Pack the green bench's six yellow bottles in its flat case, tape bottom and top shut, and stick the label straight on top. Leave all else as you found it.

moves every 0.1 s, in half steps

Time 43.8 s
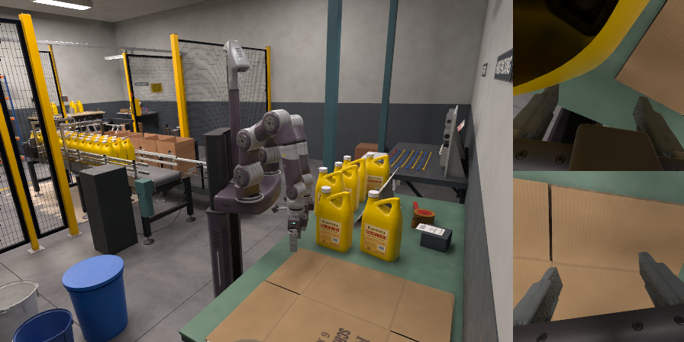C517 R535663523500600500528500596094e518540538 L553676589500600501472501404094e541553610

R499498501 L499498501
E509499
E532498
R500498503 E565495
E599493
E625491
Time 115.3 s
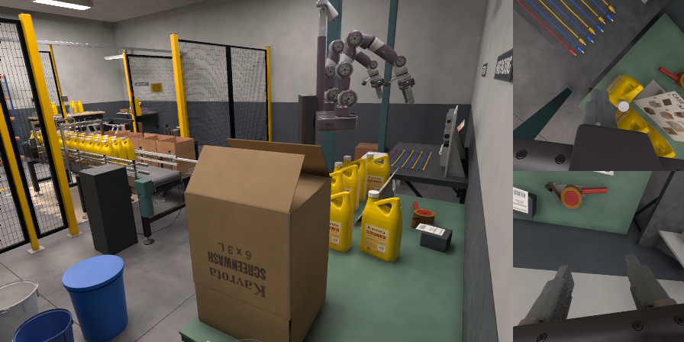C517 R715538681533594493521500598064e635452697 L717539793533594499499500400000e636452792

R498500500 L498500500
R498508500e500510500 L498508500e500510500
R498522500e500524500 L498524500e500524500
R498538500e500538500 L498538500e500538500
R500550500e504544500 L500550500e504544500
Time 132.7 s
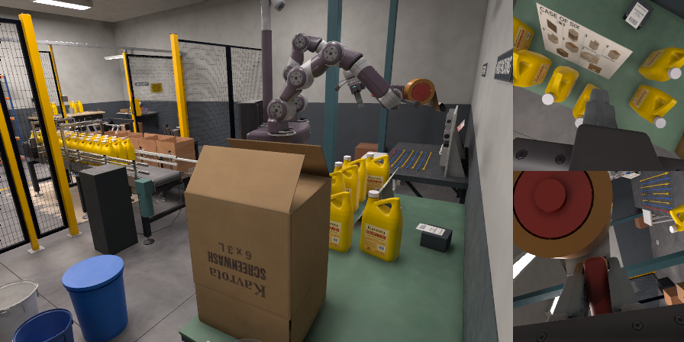C517 R651523584554502584490599504026e572479563 L635542654531594489468500405000e558455680

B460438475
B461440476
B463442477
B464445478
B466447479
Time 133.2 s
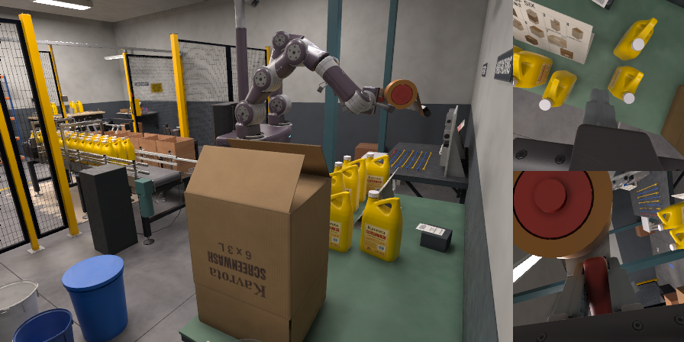C517 R616523551561502579490599505026e536479537 L606542621531594486460500409000e532455654

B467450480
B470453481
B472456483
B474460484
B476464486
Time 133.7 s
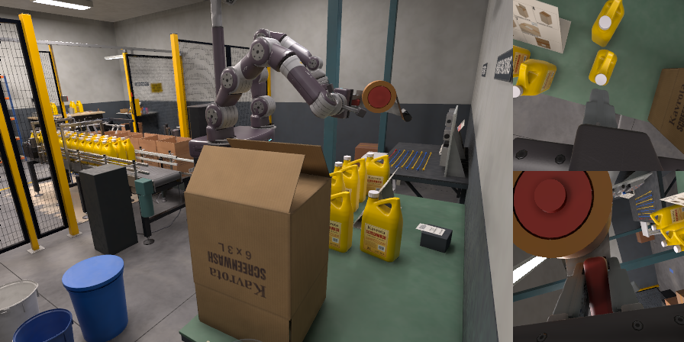C517 R587523528566502575491599505026e506479519 L582542598530594484453500411000e510455636

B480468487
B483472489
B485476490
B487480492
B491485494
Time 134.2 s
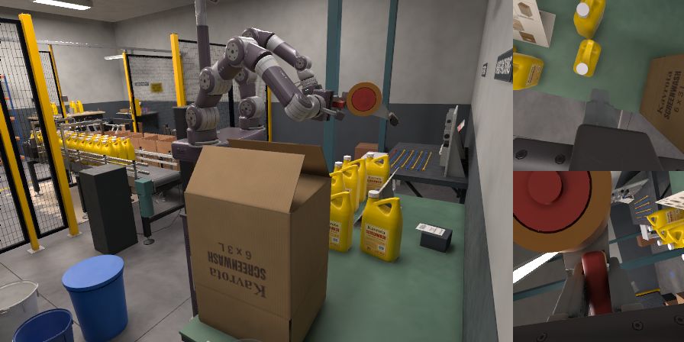C517 R570523515569502572491599506026e488479509 L567542586529594483450500413000e496456626

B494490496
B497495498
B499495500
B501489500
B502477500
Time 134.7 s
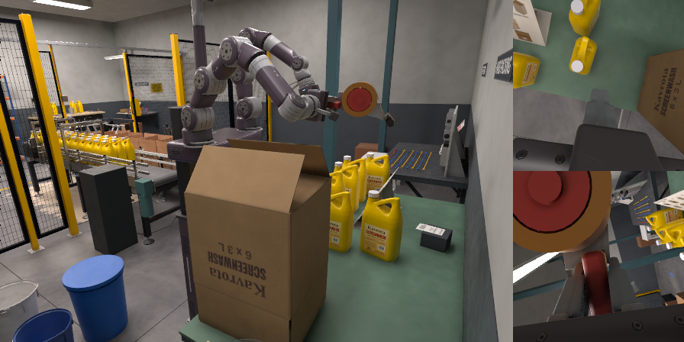C517 R566523512570503572491599505026e484479506 L564542583529594483449499414000e493456623

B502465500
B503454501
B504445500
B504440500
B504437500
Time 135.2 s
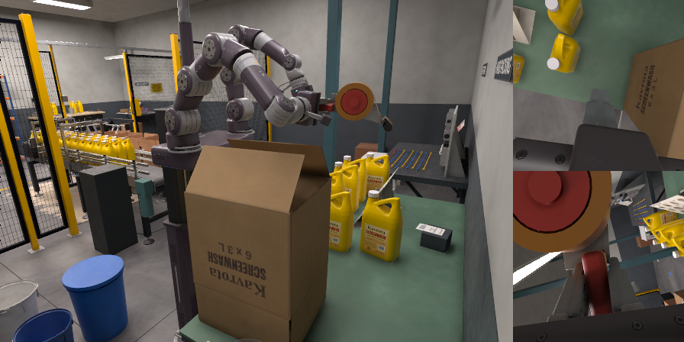C517 R554523489570502572491599506026e473479483 L552542560529594483449500414000e482455601

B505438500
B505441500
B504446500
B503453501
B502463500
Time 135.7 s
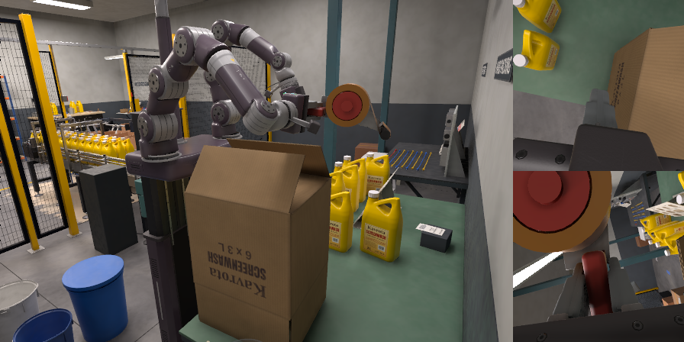C517 R541523462570502572491599506026e460479457 L540542533529594483450500414000e469455574

B501476500
B501489500
hold
hold
hold
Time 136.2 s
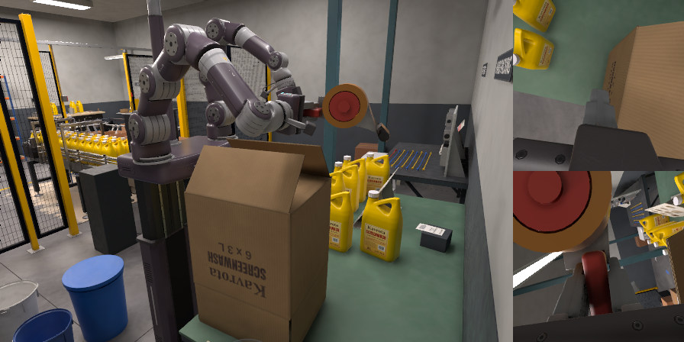C517 R539523458569503572491599505026e457479452 L537542529529594483450500414000e466456568

hold
hold
hold
hold
hold
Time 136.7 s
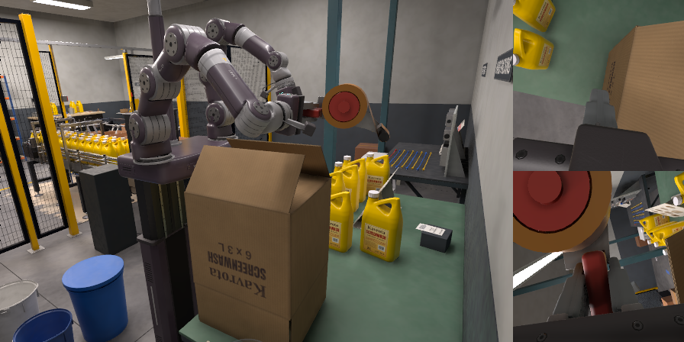C517 R539523456570502572491599506026e457479451 L537542528529594483450500414000e466455568

hold
hold
R500502507499504498500 L463496475497500506540
R503506512499506498500e500500504 L426492448494502513540e487488505
R505508516499508498500 L410490437490502515540
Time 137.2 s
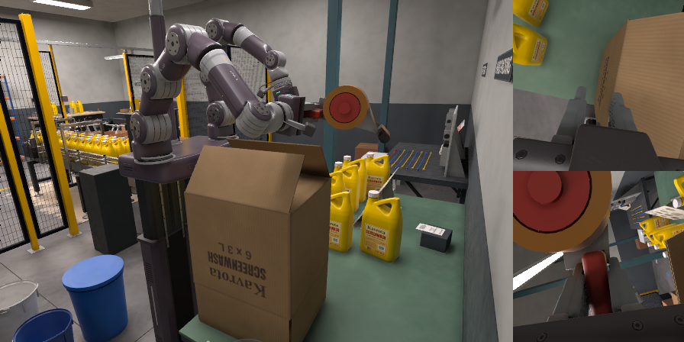C517 R540524458571503570491599506026e457479452 L530541523525595481449496414040e464455569

R505506516496508498500 L410492437490502515540
R507508517497508499500 L411492438489502518539
R508506518499508498500 L411492438489502518500
R508510518499508498500 L411492438489502518500
R507508517497508499500 L410490437489502518500
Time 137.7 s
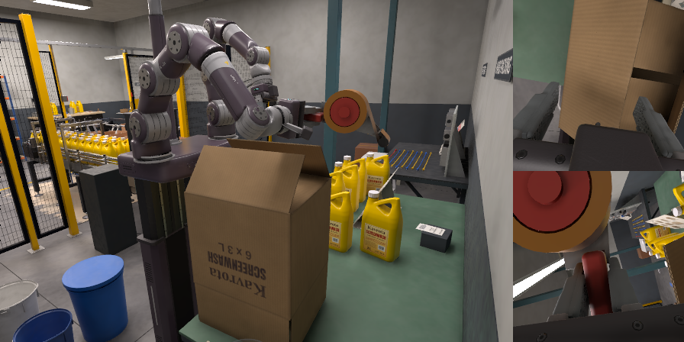C517 R542527462576503564491599506026e458478455 L508539506512596474450483415094e462454571

R506508515497506499500 L408490438490502519500
R505508516498506497500 L413492442489502518500
R503522510 L444508463493502511500
R501534506499502498500 L478524485
R501542506 L495534499
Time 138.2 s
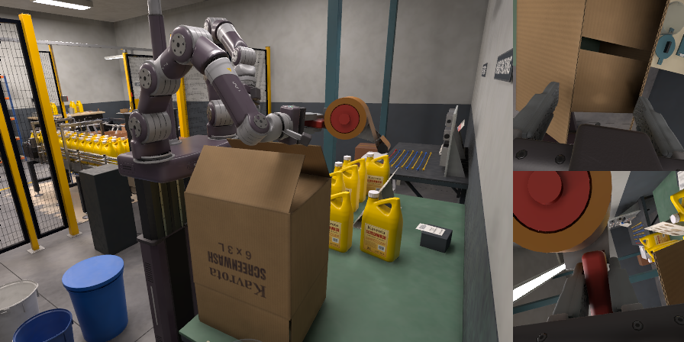C517 R544532465579504561491599506026e460480456 L492541495503595469452474417094e463454568

R502540508 L498534501
R506536518 L497534502
R508530526 L495534503
R510532529 L495534503498500501500
R512530528 L495534499
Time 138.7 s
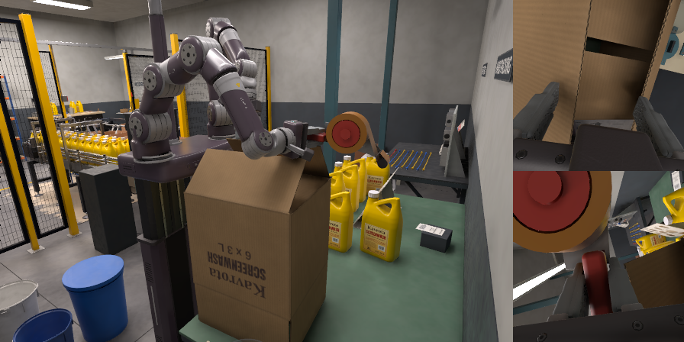C517 R547543469579504561491599505026e465486456 L492550494502595468452473417094e466455564

R508522521 L489530485
R503516512 L481528472
R501510506 L478528466
R501506506 L478530471502500499500
R499502505 L487532485509500495500
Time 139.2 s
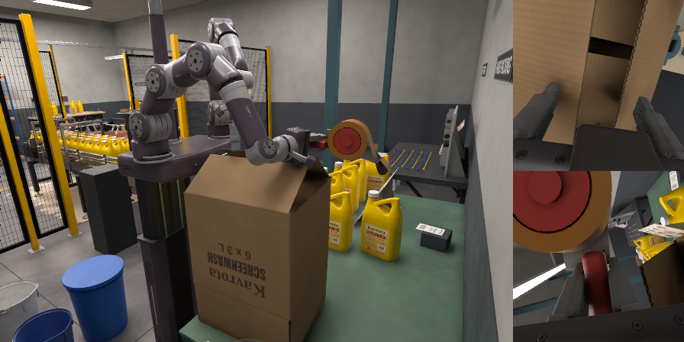C517 R549547472579504561491599505026e468489457 L489559488502595469452474416094e468457555

L494534497516500491500
L498536504521500488500
R497494502 L499538505521500488500
R494480497503500505500 L499540503515500489500
R490464490508500514500 L499546503511500491500
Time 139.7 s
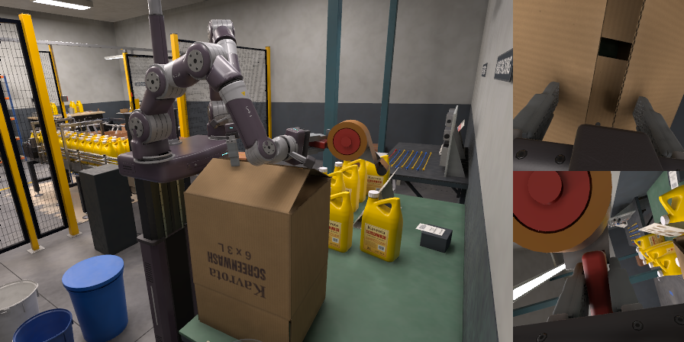C517 R548547472579505561489599507026e467488457 L488568488511598485450492414093e469461543

R486458487509500516500 L497548502510500494500
R486456487509500516500 L497546502509500495500
R489456488509500516500 L497538502505500497500
R489456488511500515500 L498528504
R487456489511500515500 L499520505502500499500
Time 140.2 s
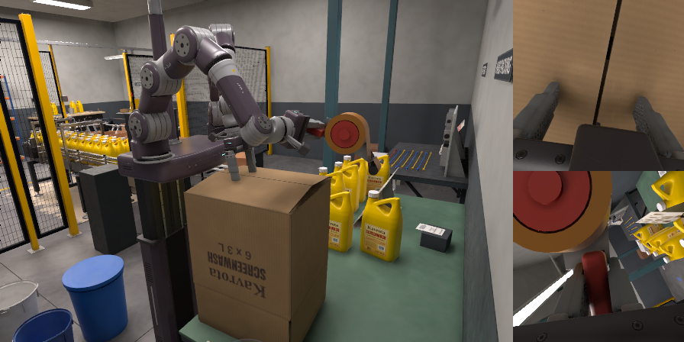C517 R545537468578513562471594517026e461479458 L488578487515598491450500414093e470466534

R487458489510500517500 L499514505
R492470491512500521500 L498510504
R498482489514500524500
R502488487515500526500
R502488487515500526500
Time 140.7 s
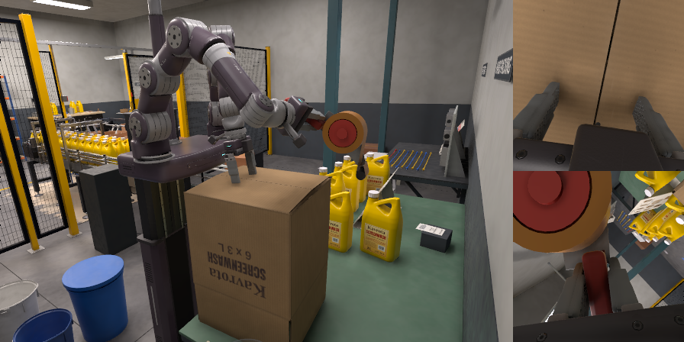C517 R544531464573522564450582529026e457474459 L488580487515598491450500414093e470467533

R500490488518500527500
R501490490518500527500
R501490490515502526500
R503492489515502526500
R506496490516500528500
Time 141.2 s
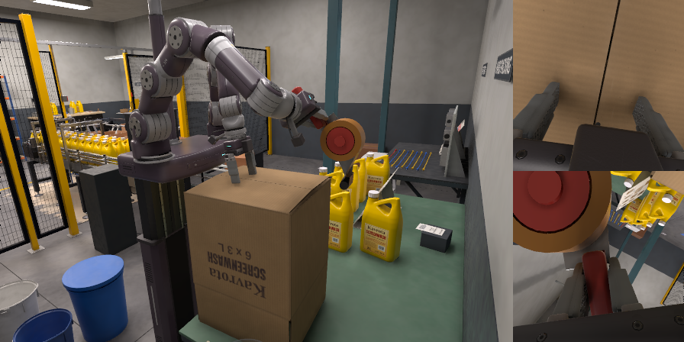C517 R544529461566531568430559541026e458475457 L488580487515598491450500414093e470467533

R510500490518500527500
R516504488517500525500
R518510487515500526500
R519516489516502528500
R520522491518502527500
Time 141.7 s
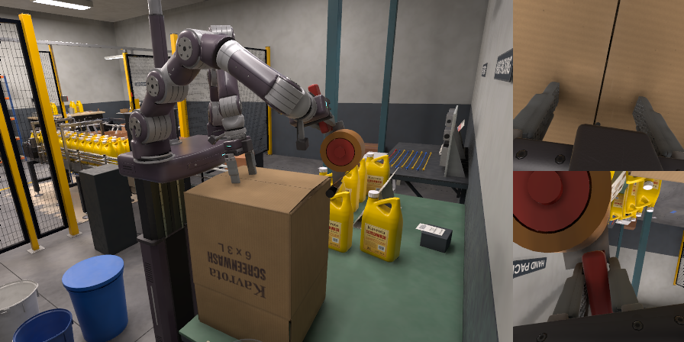C517 R549532457556537574418531547026e465483452 L488580487515598491450500414093e470467533

R520534491517502525500
R518546492514502524500
R513556495512500521500
R510554497509500516500
R504534500505502509500
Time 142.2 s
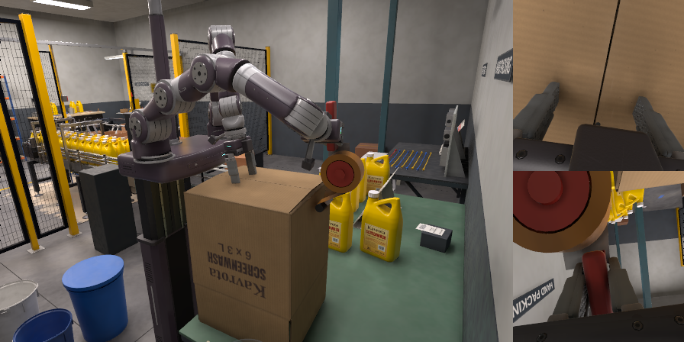C517 R553545455548538579413506550026e473498447 L488580487515598491450500414093e470467533

hold
hold
hold
hold
R499496503500500500500
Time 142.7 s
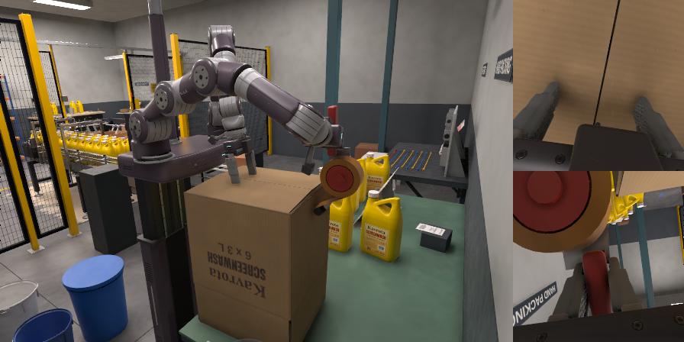C517 R553546455548538579414504551026e473498447 L488580487515598491450500414093e470467533

hold
L500506504
hold
L500506504
L499506503
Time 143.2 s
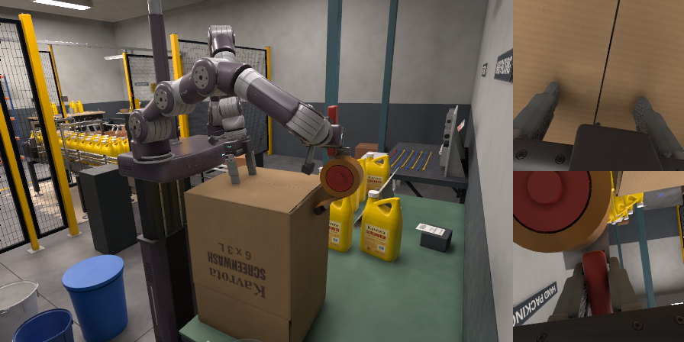C517 R553546455548538579414504551026e473499447 L488580487515598491450500414093e470467532

L499506503
hold
hold
L500504504
R493498504
R490498506 L500506504
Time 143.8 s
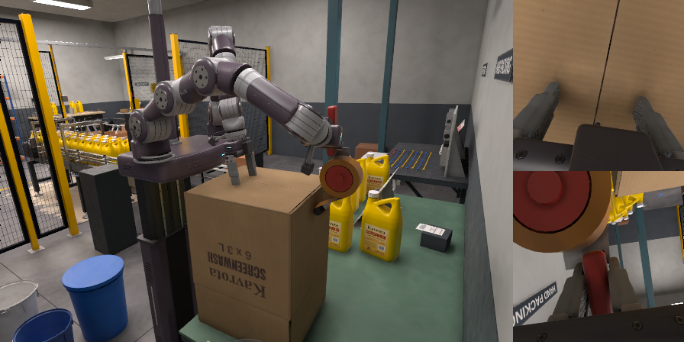C517 R553547455548538579414504551026e473498447 L488581487515598492450500414093e470467532

R488498507 L499506503
R489496509 L499506503
R489498509
R487498510501498502500
R484498509 L500508504
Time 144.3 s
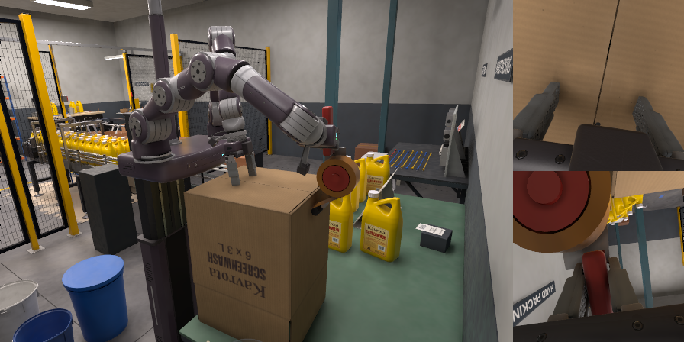C517 R550547456549538579414506550026e472495447 L488581487515599492450500414093e470467532

R498496501501500502500
hold
R503496501
hold
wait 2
R493498504502500503500
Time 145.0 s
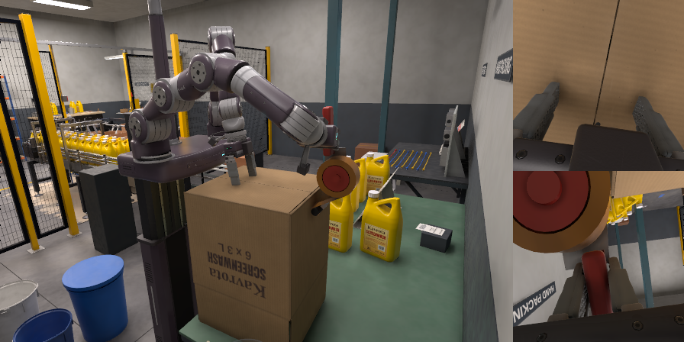C517 R551547456548538579414505551026e472496447 L488581487515598492450500414093e470467532

R488496507
R483484510501498502500
R480468514500498500500
R479458515498500497500 L500506504
R479456515498500497500
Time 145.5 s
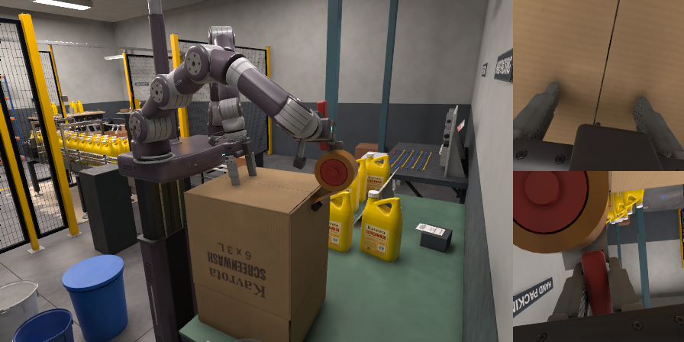C517 R548542457550538578414510551027e469489449 L488581487515599492450500414093e470467532

R476458514498498497500
R477462516497498495500
R472466519495498491500
R468470521494498490500 L500508504
R464478521494498490500
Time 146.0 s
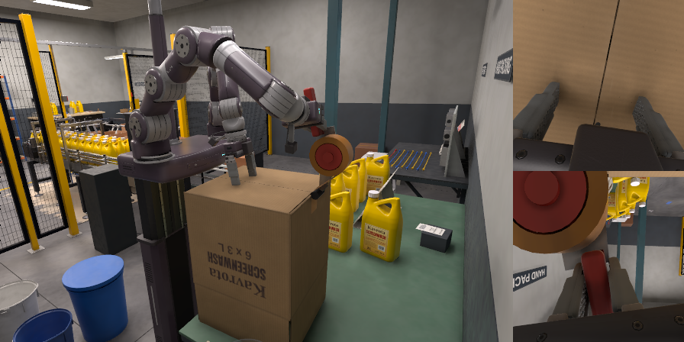C517 R542533461554537575416522550027e462479454 L488581487515599492450500414093e470467532

R463488524493498488500
R463496524492498486500
R463498524491498489500
R463502524491498489500
R463506524491498489500
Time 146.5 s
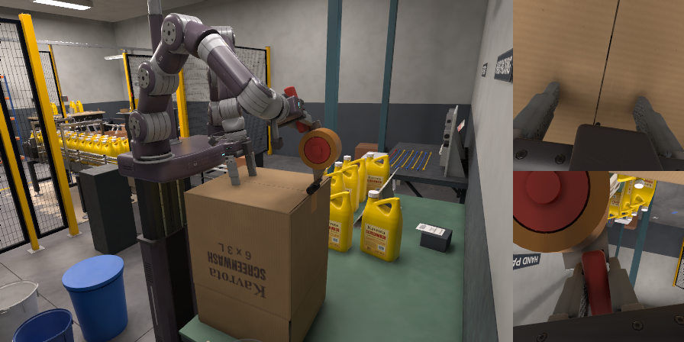C517 R533532466560535572420538547026e454472459 L488581487515598492450500414093e471468532

R463512524494498490500
R465516523496498493500
R465516523496500498500
R463516524499500503500
R463514524502498503500
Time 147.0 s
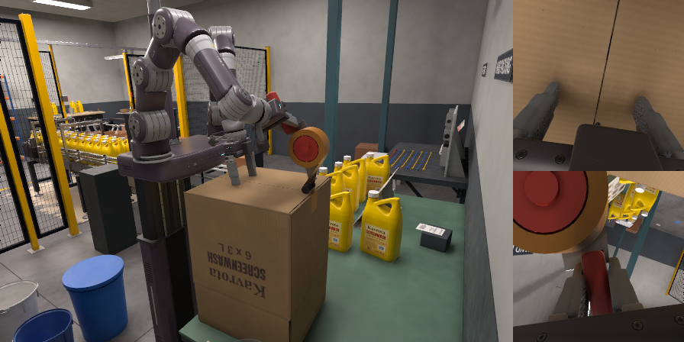C517 R524534471563533570425550544027e448468462 L488581487516598491450500414093e471468531

R465512523502498503500
R477508516
hold
hold
hold
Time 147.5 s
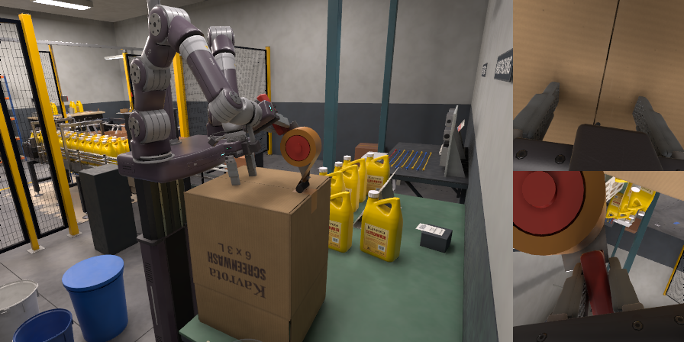C517 R519535474563533570426551543027e445466464 L488581487516598491450500414093e471468532

R490512510500500500500 L500496504
R480518516496500493500 L502484508499500503460
R474522519492500491500 L517468525503504512460
R476524518493500492500 L532462544504510528460
R480526516493500492500 L543474547495514540460
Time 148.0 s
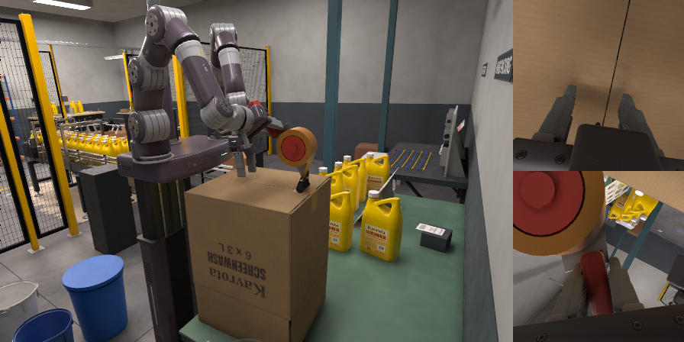C517 R514538477567529568433562540028e444466465 L491576492506600493447497415052e474464537

R483526514494498494500 L547488542482516545460
R485526513494498494500 L549494536464516537479
R482526513496500493500 L551494533446512522500
R479528515496500493500 L554490533436504498500
R477528516493500492500 L554490533439496471500
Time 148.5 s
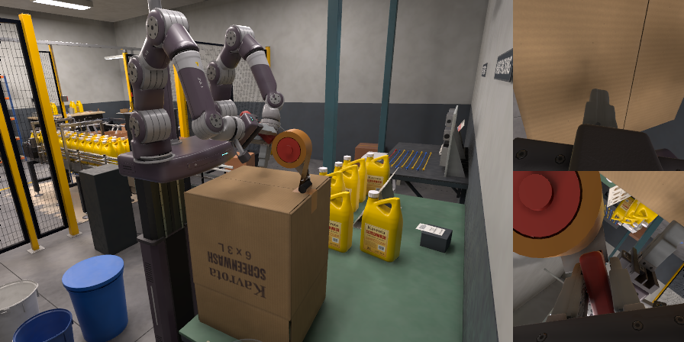C517 R510543480571525566442574535029e443468463 L504574501479589459443455431000e486465551

R475526517493500492500e504506495 L544496528454492457500e467516558
R474524515493500492500 L524508514472494460500
R476524511495498491500 L509522504488496472500e488518507
R478526510495498491500e508510491 L502532499e511520491
R484522509495498496500e507508492 L502530499e518516487
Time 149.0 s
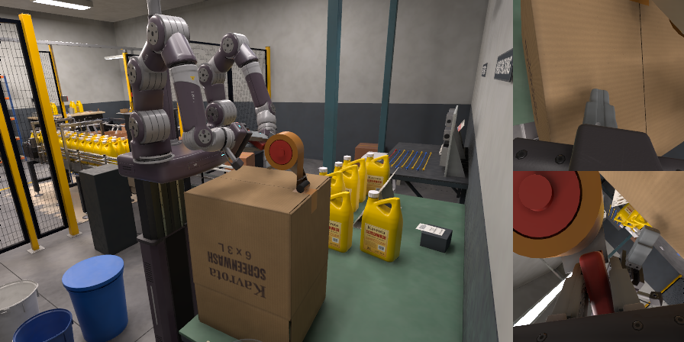C517 R504549483574520564453584528028e445472461 L510577505504579438434456439000e482470558

R492512507 L502516499e509510492
R498506504501500506500
hold
hold
L498502501
L498504501
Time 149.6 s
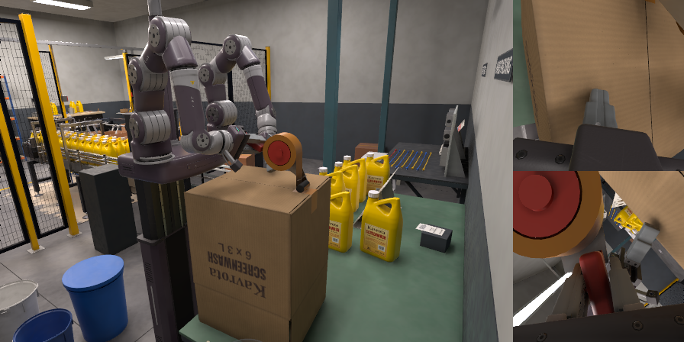C517 R503550484575520563455586526028e445473460 L511580505504579439434456439000e483471557

L498504501
L498506501
hold
hold
L498506501
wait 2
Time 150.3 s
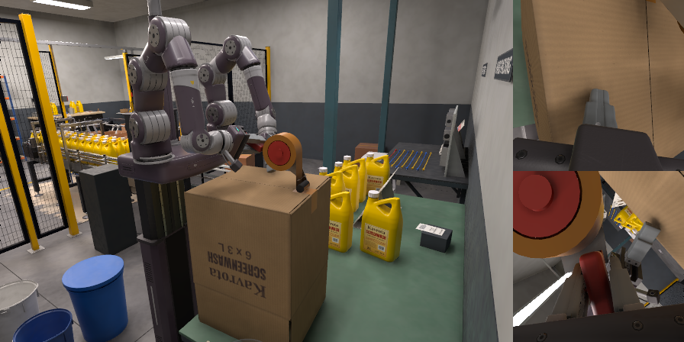C517 R503550484575520563455586526028e445473460 L511580505505579438434456439000e483472557

R494502497
R489502493
R492502493504500507500 L498508501
hold
hold
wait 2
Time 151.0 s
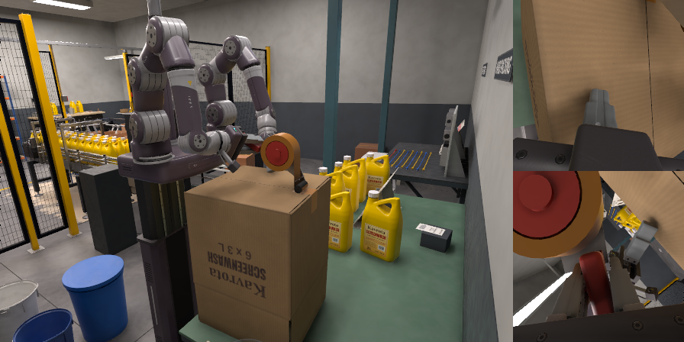C517 R501550483574519564455586526028e444473459 L511580505505578438434456439000e483472557

L500508500 B499500500
L502508499 B498500500
L503506498 B497500500
L505506497 B497500500
L507506496 B496500500
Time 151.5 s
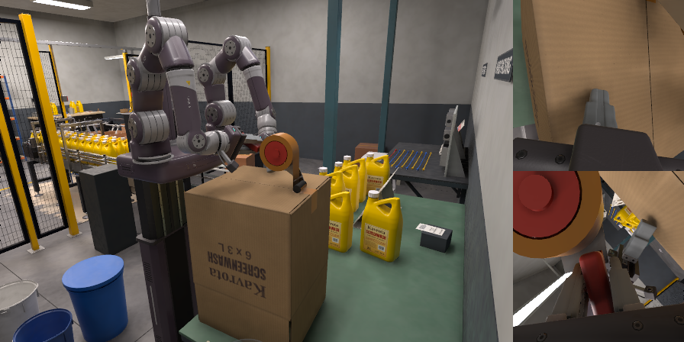C517 R500550484575519564455586526028e444473459 L511580505504579438434456439000e483472557

L509506495 B494500500
L510506494 B493500500
L512506493 B493500500
L514506492 B492500500
L516506491500500500500 B491500500
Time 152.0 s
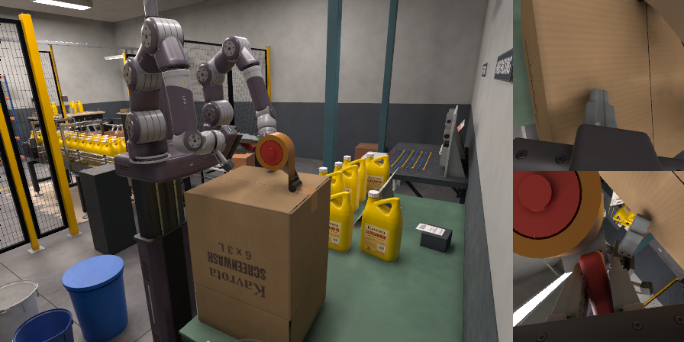C517 R497550485575519564455586526028e441473461 L511580505504579438434456439000e482473558

L517506490 B490500500
L517506490 B489500500
L519506489 B489500500
L521506488 B488500500
L523506487 B487500500
